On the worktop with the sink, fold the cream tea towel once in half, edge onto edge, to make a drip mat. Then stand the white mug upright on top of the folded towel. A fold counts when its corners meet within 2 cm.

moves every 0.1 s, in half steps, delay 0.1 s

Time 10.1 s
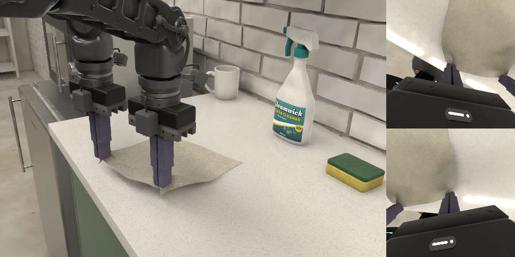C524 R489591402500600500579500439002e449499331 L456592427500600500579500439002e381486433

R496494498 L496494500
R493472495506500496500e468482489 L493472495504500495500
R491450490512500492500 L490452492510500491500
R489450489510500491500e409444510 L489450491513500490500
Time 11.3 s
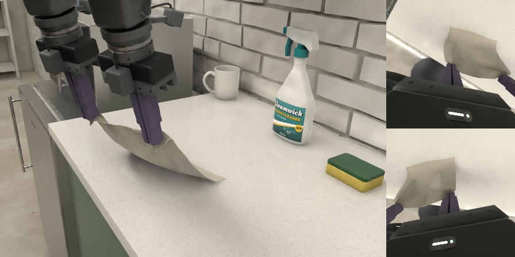C524 R486565398517596522579500439002e434500311 L453565423517596521579499439002e364481433

R493400497520500482500 L493398495524500484500
R495410502513500490500e491510485 L496410500515498491500
R501424507506500496500e498488510 L501424507506498496500
R512446522e506476528 L513446521503500499500
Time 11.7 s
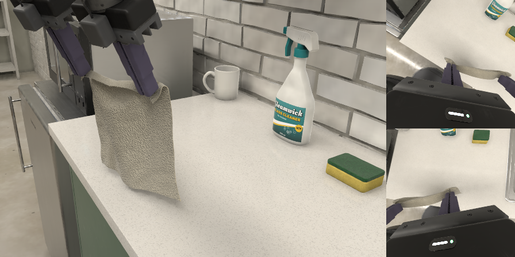C524 R485544396527590534579500439002e431508301 L452544422527590533579499439002e357480433

R524472536e510468539 L525474534
R533510546 L533512546
R537542552499500502500 L537542552499500502500e522502494
R537558552494500504500 L537556552494500504500
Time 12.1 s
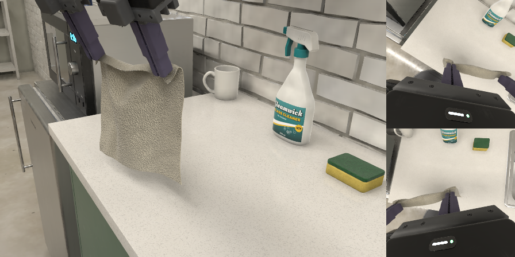C524 R491542404526590534579500439002e433502309 L459542430526590534579500439002e360480433

R532558548491500507500e509456577 L533554546489500506500
R524544536490500509500e504462573 L523544533488500508500
R516530524491500507500e504472562 L515530521488500508500
R511524515491500507500e520490545 L510526517488502508500
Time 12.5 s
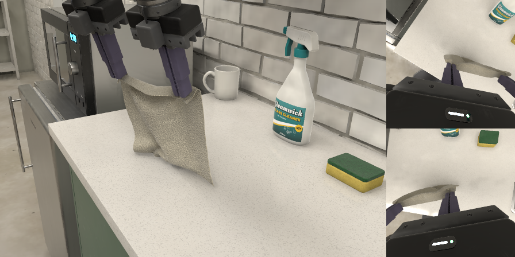C524 R498553413520594526579500439002e434492325 L466553438520594527579500439002e367481433

R511524515491500507500 L510526517489502506500
R513528521488500508500 L513530521488500508500
R520542530484500513500 L519542527484500513500
R526556537478500517500e592550571 L526554537478500517500
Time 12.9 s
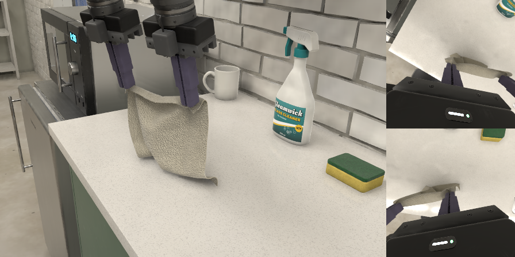C524 R501559417514597518579500439002e443494333 L469560443514597518579500439002e374483435

R521554537479500515500e552522589 L525550534479500515500
R513540531483498510500e513496590 L516538528483500510500
R508520518489500506500e495488569 L506524518488500508500
R504504506e493492532 L501510507
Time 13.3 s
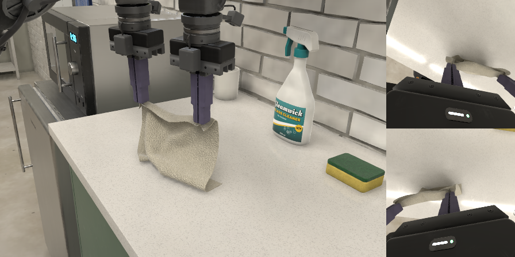C524 R506571425502600503580500440002e456500351 L474570450503600503579500439002e387488439

R500500500 L500502500
hold
hold
hold
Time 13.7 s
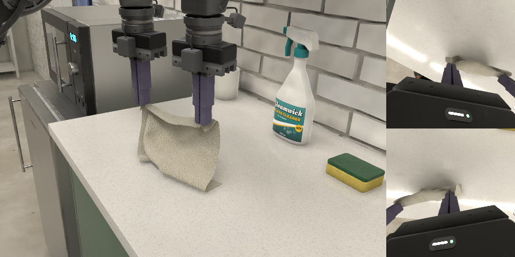C524 R507571425502600502579500439002e455499355 L474571450502600502579500439002e390490440

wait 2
R488482488506500496500 L488482488506500496500
R478466476513500490500 L478466476513500490500
R468452463517498485500 L468452463517500485500
R466444458519498486500 L465446459520500484500
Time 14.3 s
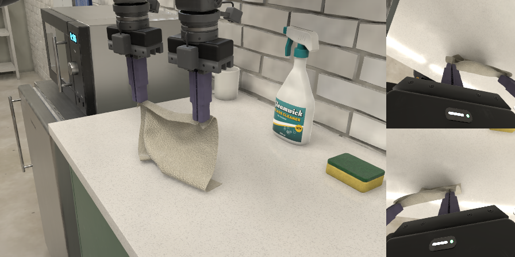C524 R505568422506600507579500439002e450495350 L473568448506600507579500439002e385487438

R465442459519500486500 L466442458519500486500
R466442462519500486500 L467440460519500486500
R466440462518500488500 L468440463518500488500
R468438463515500489500 L468440463517500490500
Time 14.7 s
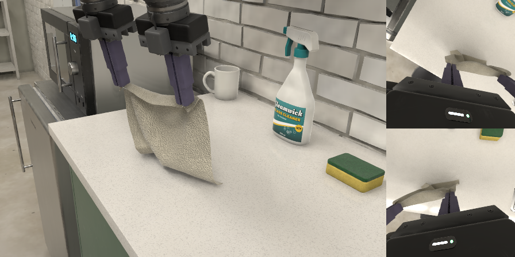C524 R498555413517596522580499439002e425484339 L465555438517596521579499439002e370482435

R471438464513500490500 L470438464515500491500
R473438467512500492500 L473438467513500490500
R477448473509500495500 L478448476509500493500
R482460480506500496500 L482462482507500494500
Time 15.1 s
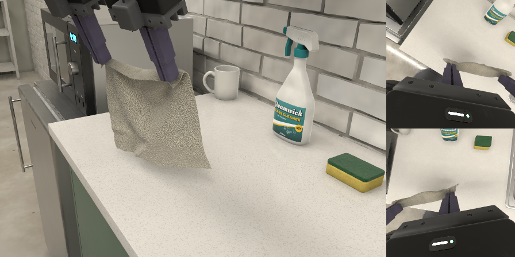C524 R491542405525591532579500439002e404481337 L459541430525592532579500439002e361480433

R490478492 L491480490
R496494498
hold
L497500501
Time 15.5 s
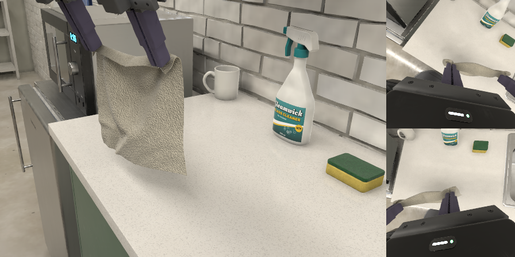C524 R489536402527590535579500439002e398482336 L457536427527590534579499439002e359480433

hold
hold
hold
hold
